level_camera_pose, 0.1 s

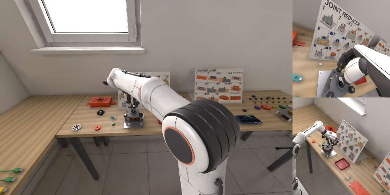R -88 471 604, -1 100 0, 47 0 88, 25, tips 19 42 177, 34 89 178, 9 89 178, -14 58 93, -30 55 85. Base. Camera 586, 0 56 83, 100 0 0
R478618401499600500547500588025t500500500i500500500m500500500r500500500l500500500 B500500500

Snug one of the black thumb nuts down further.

R478618401499600501547500588016t502505500i500496500m500494500
